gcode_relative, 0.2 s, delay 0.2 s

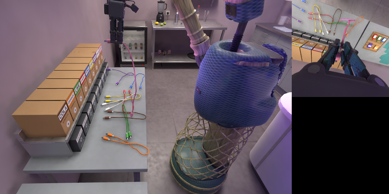R 694 62 1420, 12 -1 -99, 13 99 0, 15. Base. Camera 675 780 1637, -12 -78 -61, -99 15 1

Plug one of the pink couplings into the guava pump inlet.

G91 G1 X0.0 Y0.0 Z0.0 A0.0 B0.0 C0.0 S0.0
